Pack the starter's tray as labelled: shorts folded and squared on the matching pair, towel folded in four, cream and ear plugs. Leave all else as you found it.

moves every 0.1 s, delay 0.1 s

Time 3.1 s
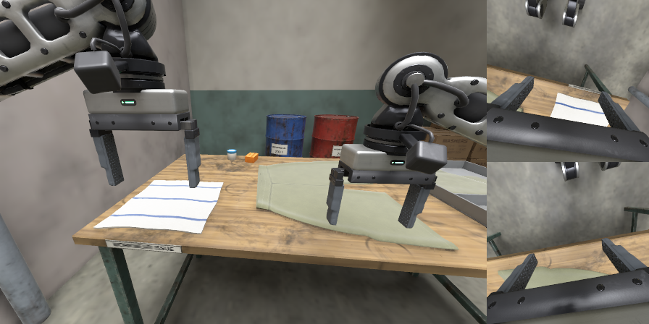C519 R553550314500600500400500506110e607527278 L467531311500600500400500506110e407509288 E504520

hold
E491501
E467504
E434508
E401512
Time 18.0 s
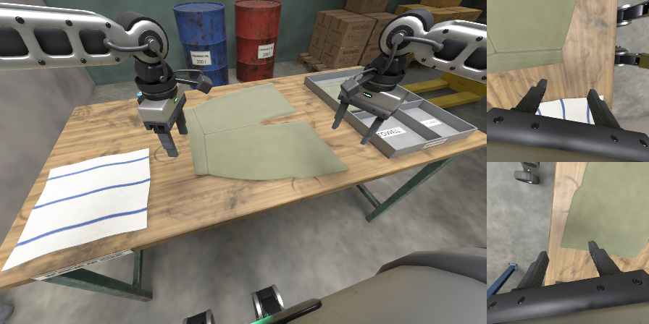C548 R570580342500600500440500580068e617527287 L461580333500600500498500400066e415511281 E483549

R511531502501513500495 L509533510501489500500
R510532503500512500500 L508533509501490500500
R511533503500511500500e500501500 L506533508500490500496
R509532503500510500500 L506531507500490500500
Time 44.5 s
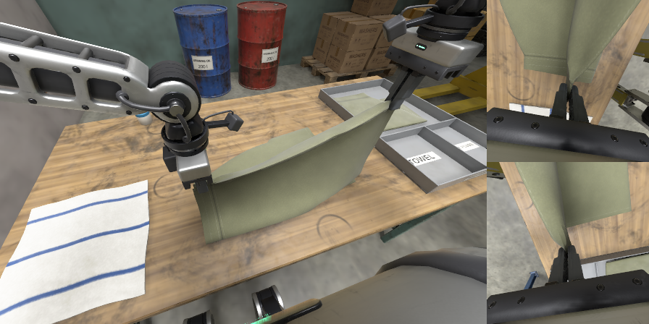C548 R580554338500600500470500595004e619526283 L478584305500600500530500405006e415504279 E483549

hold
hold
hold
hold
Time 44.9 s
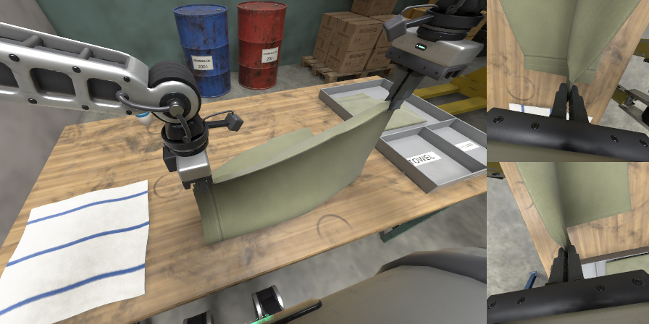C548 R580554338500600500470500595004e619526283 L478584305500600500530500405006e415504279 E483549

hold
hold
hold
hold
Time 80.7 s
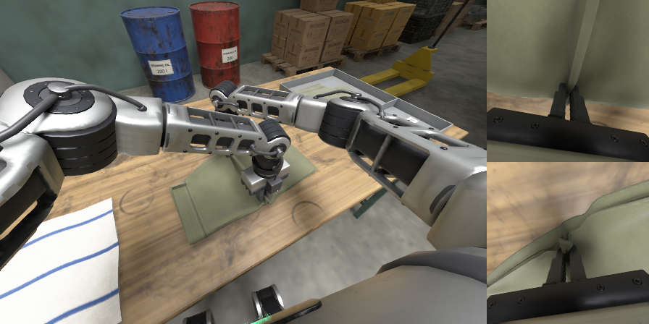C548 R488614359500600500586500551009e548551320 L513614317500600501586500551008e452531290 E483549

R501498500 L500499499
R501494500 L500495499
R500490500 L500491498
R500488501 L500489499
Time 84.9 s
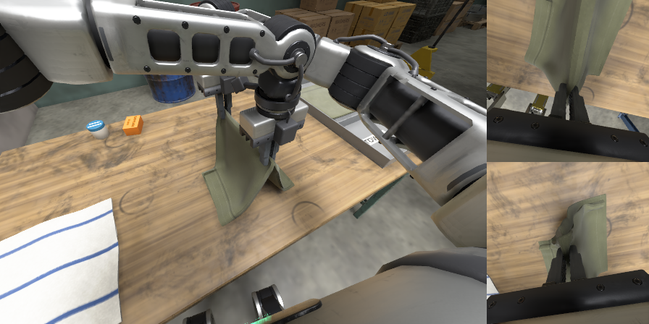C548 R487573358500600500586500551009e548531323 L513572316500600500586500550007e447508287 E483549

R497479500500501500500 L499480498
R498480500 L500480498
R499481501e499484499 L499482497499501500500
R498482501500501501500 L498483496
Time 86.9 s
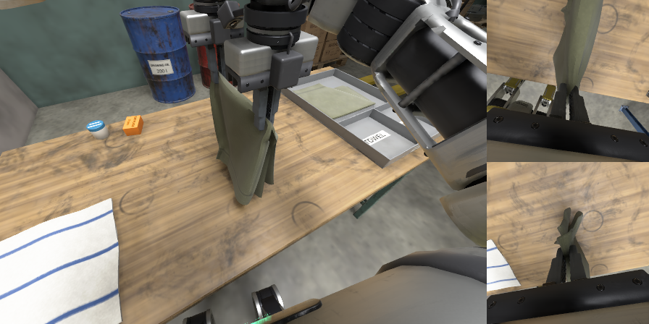C548 R485550358500600500589500547009e545514322 L509549315500600500589500546007e444498284 E483549

hold
hold
hold
hold
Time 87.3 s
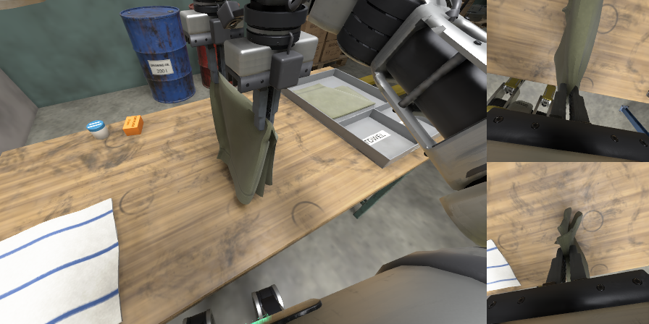C548 R485550358500600500589500547009e545514322 L509550315500600500589500546007e444498284 E483549

hold
hold
hold
hold
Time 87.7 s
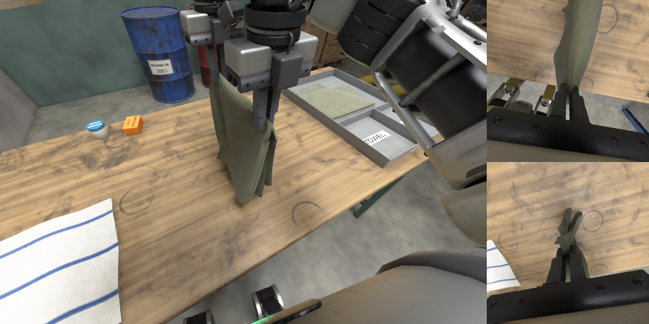C548 R485550358500600500589500547009e545514322 L509550315500600500589500546007e444498284 E483549

hold
hold
hold
hold
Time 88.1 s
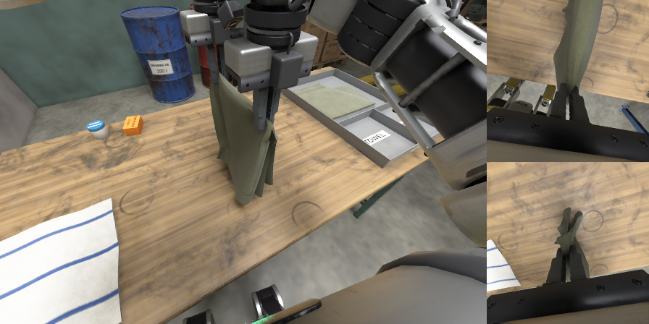C548 R485550358500600500589500547009e545514322 L509550315500600500589500546007e444498284 E483549

hold
hold
hold
hold
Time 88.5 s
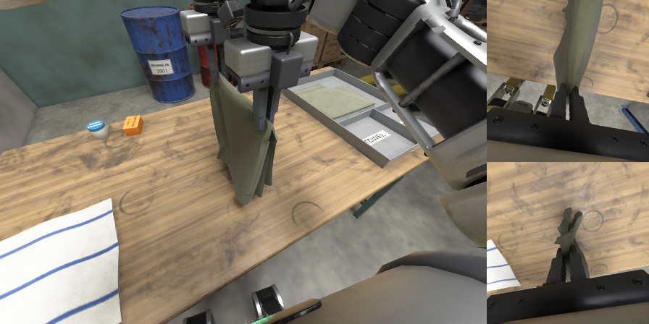C548 R485550358500600500589500547009e545514322 L509550315500600500589500546007e444498284 E483549

hold
hold
hold
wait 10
R501498501500503501500 L497498498499503501500
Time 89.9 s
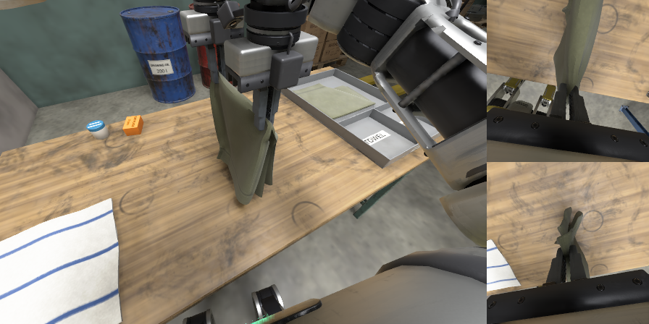C548 R485550358500600500589500547009e545514322 L509550315500600500589500546007e444498284 E483549

R502497502500506502500 L494496497499506501500
R504495503499508502500 L492495497499507501500
R504494503499508502500 L491495497499508502500
R504494503499508503500 L490494497499508503500
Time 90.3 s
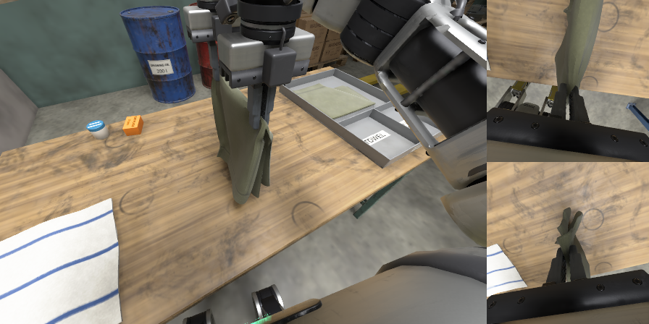C548 R487548359497600499593503537009e546513322 L506548314498600499593502537007e442497283 E483549

R504493503499509503500 L489494497499509503500
R504492502499510503500 L488493497499510503500
R504492501500510503500 L487493497499510503500
R504493502500511503500 L487493498499510503500
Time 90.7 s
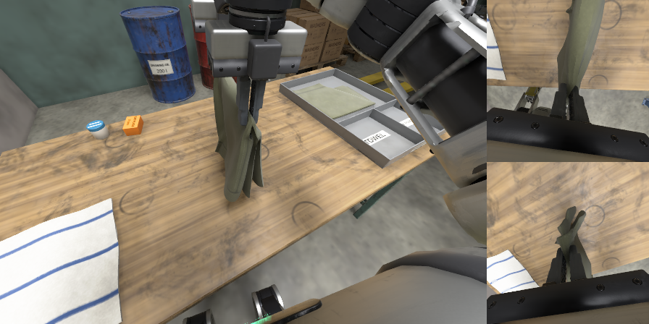C548 R489545360493600498597508524008e549513322 L500545312493600498597507523007e439496283 E483549

R504493503499511503500 L486493499499511504500
R504493504499512504500 L485493500499512504500
R505493504500512504500 L484493501499512504500
R505493504500513504500 L483493503500513504500e494491494
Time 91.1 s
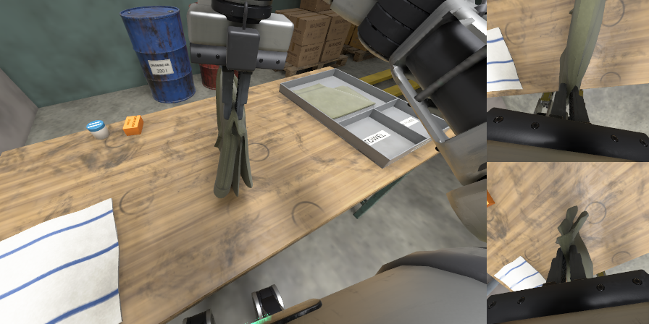C548 R490542361487599499599513506008e552512322 L494542312487599499599513506007e436495282 E483549

R506492504500513505500 L482493504500513505500e494487492
R506493504500513505500 L482493505500513505500
R507494504500514505500 L482494506500513505500
R506496504501514505500 L483495507501514505500e494492493
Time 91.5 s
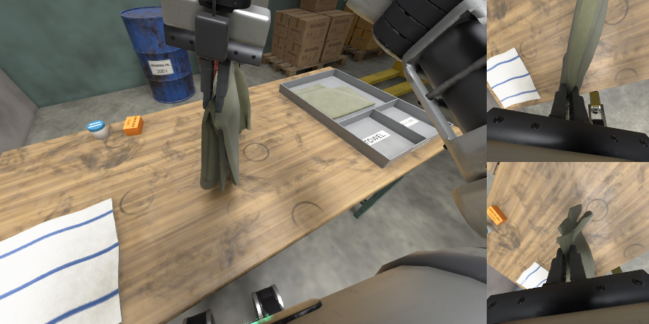C548 R493540363480598503597520486008e558512322 L486539315480598502597520486007e433492279 E483549

R506496504501514505500 L483496508501514505500e496488491
R507497504501514505500 L484497509501514505500
R507498504502514505500 L485498511501514505500
R506498504502514505500 L484499513502514506500
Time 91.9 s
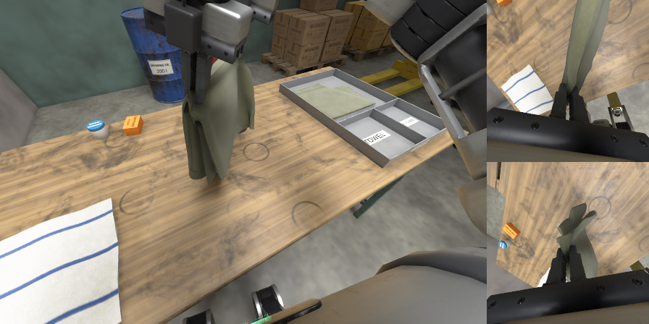C548 R496538365474596510590528466008e565513321 L479538319474596509590527466007e431488277 E483549

R506497504502514505500 L482498514502514506500
R505497505503514505500 L482498515503514505500
R504498505503514505500 L483499516503514505500
R504498505503514504500 L484499517503513505500
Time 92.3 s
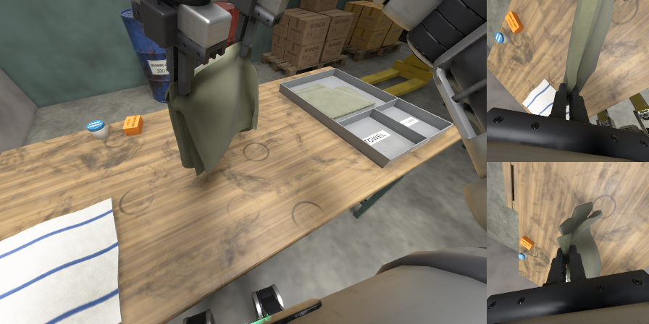C548 R498537367469593519578536450008e570514320 L471537326470593519579536449007e427489276 E483549

R503498505503513504500 L485499518503513504500
R503498506504513504500 L486498519503513504500
R503499505504513504500 L486498519504513504500
R503499505504512504500 L487498520504512504500
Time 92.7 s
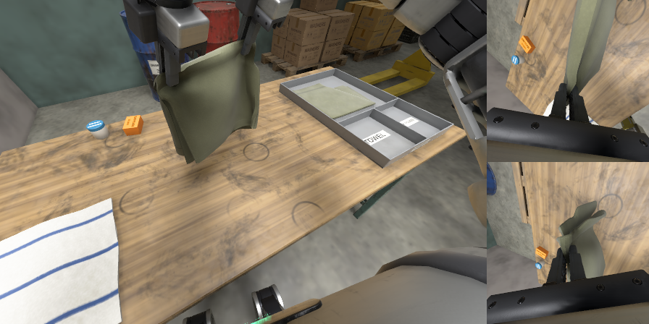C548 R499537369469590530565544437008e574515319 L465537334469590530565543437007e424490275 E483549

R501499505504512504500 L487498521504512504500
R500499505504512504500 L488498521504512504500
R500500504504511503500 L489498519504511503500
R500499504504510502500 L490498518504510503500
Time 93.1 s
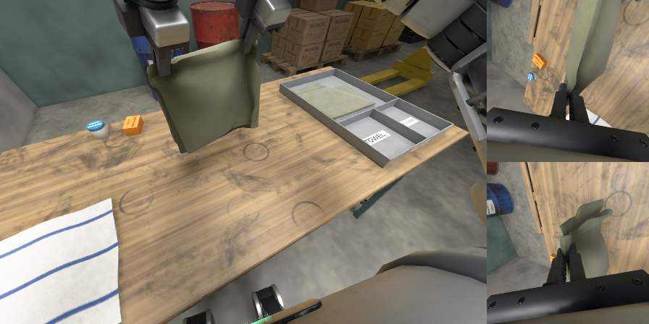C548 R499537371470586541550551430008e576515319 L460536343470587540551550430007e420492275 E483549

R500499505503510502500 L491498518504510503500
R499499505503509503500 L491498518504509502500
R499499504504508502500 L491498518504508502500
R499499503504508502500 L493499516504508502500
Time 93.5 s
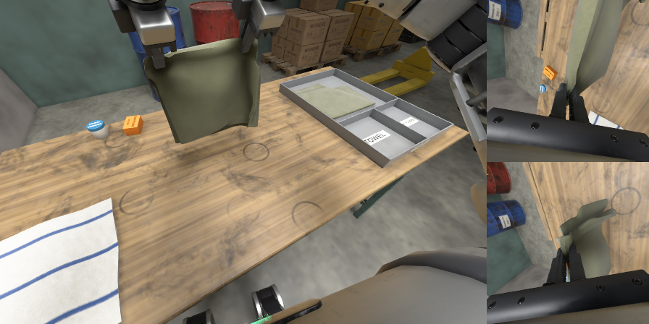C548 R499536374474583549539556427008e576515319 L456536351474583549539555426007e418493275 E483549

R499498503504508502500 L494499515504508502500
R499498504503507501500 L494499513503507501500
R499498503502506501500 L495499511503506501500
L497499506
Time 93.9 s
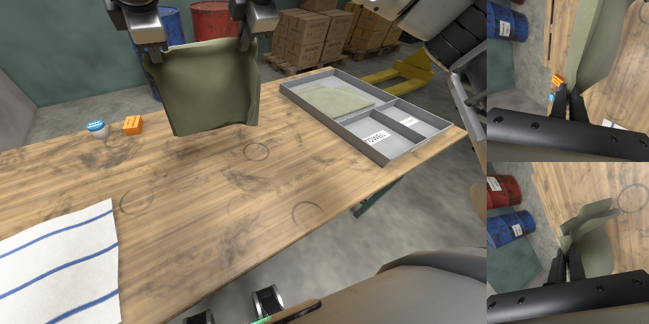C548 R499536375477580556529560426008e575515319 L453535357478580555530560425007e415495275 E483549

R500499500501501500500
hold
hold
hold
